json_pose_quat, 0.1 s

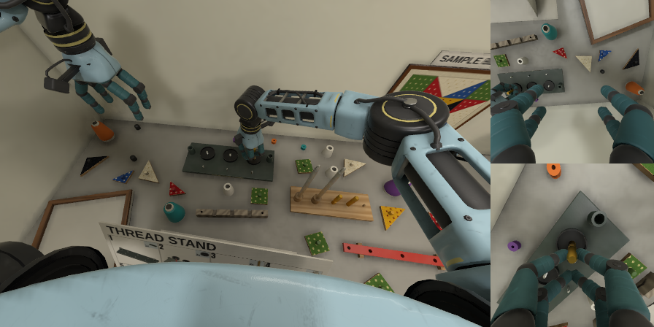R 497 23 66, 0 0 -100, -78 -62 1, 7, tips 18 -12 129, 19 12 130, -19 4 131, -19 -6 130. L 434 317 313, 0 -1 -100, 13 99 -1, 80, tips 18 48 131, 19 -48 131, -19 -49 131, -19 48 131. Base. Head 5 59. Camera 122 8 621, 51 4 -86, 9 -100 0
{"right": {"position": [0.497, 0.023, 0.066], "rotation": [0.002, 0.901, -0.435, -0.002], "gripper": 0.007, "thumb": [0.018, -0.012, 0.129], "index": [0.019, 0.012, 0.130], "middle": [-0.019, 0.004, 0.131], "ring": [-0.019, -0.006, 0.130]}, "left": {"position": [0.434, 0.317, 0.313], "rotation": [0.001, 0.063, 0.998, -0.003], "gripper": 0.080, "thumb": [0.018, 0.048, 0.131], "index": [0.019, -0.048, 0.131], "middle": [-0.019, -0.049, 0.131], "ring": [-0.019, 0.048, 0.131]}, "base": [0.000, 0.000, 0.000], "head": [0.085, 1.028]}

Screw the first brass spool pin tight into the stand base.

{"right": {"position": [0.500, 0.025, 0.065], "rotation": [0.000, 0.851, -0.526, 0.002], "gripper": 0.000, "thumb": [0.018, 0.011, 0.116], "index": [0.019, -0.023, 0.106], "middle": [-0.019, -0.032, 0.102], "ring": [-0.019, 0.029, 0.103]}, "left": {"gripper": 0.081, "middle": [-0.019, -0.048, 0.131]}}
